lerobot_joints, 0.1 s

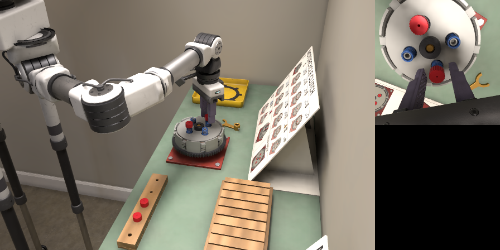R joints 38 93 -84 108 -85 94 -151, 696 132 116, 0 1 -100, -66 76 1, 34. Torso joints 643. Base. Camera 895 -813 685, -23 82 -53, 97 25 -3
{"j1.pos": 38.3, "j2.pos": 93.2, "j3.pos": -84.0, "j4.pos": 108.4, "j5.pos": -84.8, "j6.pos": 94.4, "j7.pos": -150.5, "grip.pos": 31, "t1.pos": 642.5, "forward.pos": 0.0, "left.pos": 0.0, "turn_left.pos": 0.0}

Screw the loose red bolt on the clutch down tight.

{"j1.pos": 38.0, "j2.pos": 93.1, "j3.pos": -83.8, "j4.pos": 108.3, "j5.pos": -85.1, "j6.pos": 95.0, "j7.pos": -157.9, "grip.pos": 0, "t1.pos": 640.9, "forward.pos": 0.0, "left.pos": 0.0, "turn_left.pos": 0.0}
